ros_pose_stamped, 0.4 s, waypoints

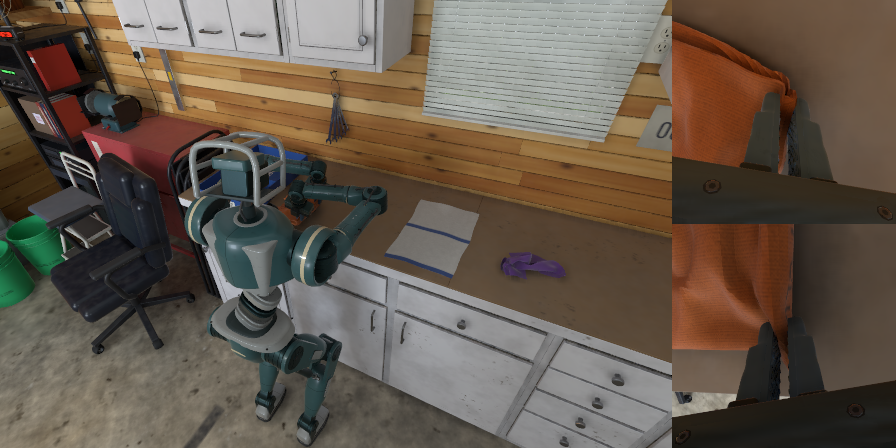R 387 87 44, 30 26 -92, 7 -96 -25, 8. L 523 78 45, 24 24 -94, 6 -97 -23, 8. Base. Camera -599 -661 984, 67 39 -63, 47 -88 -5
right_pose: {position: {x: 0.3875, y: 0.0866, z: 0.0443}, orientation: {x: -0.978, y: -0.016, z: -0.158, w: 0.132}}
right_gripper: {position: 0.0078}
left_pose: {position: {x: 0.5232, y: 0.0779, z: 0.0445}, orientation: {x: -0.985, y: -0.018, z: -0.122, w: 0.119}}
left_gripper: {position: 0.0081}
base: {forward: 0.0000, left: 0.0000, turn_left: 0.000}

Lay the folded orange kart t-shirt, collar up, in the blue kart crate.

right_pose: {position: {x: 0.3951, y: 0.1415, z: 0.1873}, orientation: {x: -0.960, y: -0.017, z: -0.269, w: 0.076}}
right_gripper: {position: 0.0055}
left_pose: {position: {x: 0.5346, y: 0.1388, z: 0.1882}, orientation: {x: -0.981, y: -0.017, z: -0.192, w: 0.014}}
left_gripper: {position: 0.0043}
base: {forward: 0.0000, left: 0.0001, turn_left: 0.000}
